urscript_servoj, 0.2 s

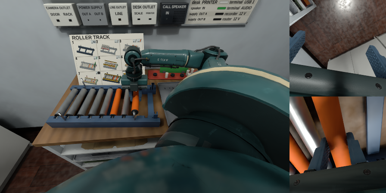R joints 56 74 -58 121 -92 94 93, 356 -314 66, -7 8 -99, -75 -66 0, 31. L joints -25 131 31 98 126 -84 26, 433 340 257, 0 0 -100, 0 100 0, 110. Torso joints 324. Base. Head -50 45. Camera 82 -62 454, 46 -53 -71, -76 -65 0
servoj([0.9861, 1.2968, -1.0055, 2.1083, -1.5994, 1.6393, 1.6247]) # right
rq_move(183) # right
servoj([-0.4425, 2.2859, 0.5355, 1.7040, 2.1995, -1.4705, 0.4468]) # left
rq_move(0) # left
set_torso([0.324])
set_base([0.000, 0.000, 0.0000])
set_head([-0.8642, 0.7915])

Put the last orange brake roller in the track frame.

servoj([0.9705, 1.2967, -1.0144, 2.1003, -1.6245, 1.6187, 1.6193]) # right
rq_move(210) # right
set_base([0.000, 0.000, -0.0002])
set_head([-0.8626, 0.7908])
